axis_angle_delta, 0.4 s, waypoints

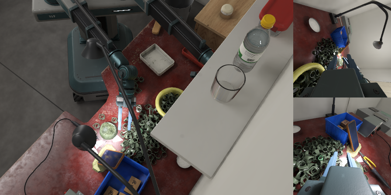R 806 95 92, 79 -16 -60, -7 -98 17, 30. L 787 340 164, 54 -79 -29, 5 -32 95, 32. Camera 1284 80 1399, -42 9 -90, 14 99 3

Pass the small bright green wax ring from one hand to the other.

right position: 0.3 7.1 -1.8; rotation: 0.05 0.99 -0.11 5.3
left position: 0.0 0.1 0.0; rotation: -0.79 -0.59 0.12 0.1
